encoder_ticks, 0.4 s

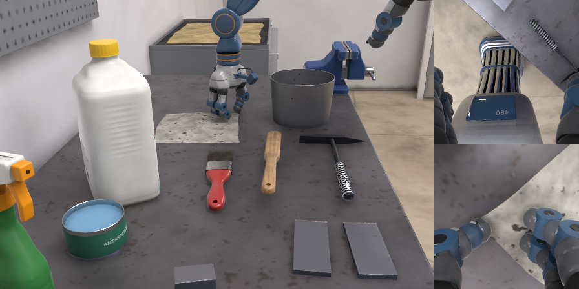R joints 48 51 -10 75 -7 39 -54, 355 -606 26, 0 0 -100, 100 9 0, 29, tips 0 -27 116, 15 25 118, -15 25 118. L joints -50 44 -23 92 -1 58 122, 442 -71 279, 0 0 -100, 0 -100 0, 115, tips 0 72 116, 15 -71 117, -15 -71 117. Torso joints 330. Camera 1050 250 408, -55 -73 -40, -79 62 -3
2599,2629,1940,2896,1970,2492,1436,29,0,-27,116,15,25,118,-15,25,118,1480,2546,1781,3092,2033,2703,3434,115,0,72,116,15,-71,117,-15,-71,117,330

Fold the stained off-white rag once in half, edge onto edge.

2591,2639,1939,2874,1970,2506,1444,14,0,-19,116,15,16,117,-15,16,117,1480,2547,1781,3092,2033,2703,3434,115,0,72,116,15,-71,117,-15,-71,117,330
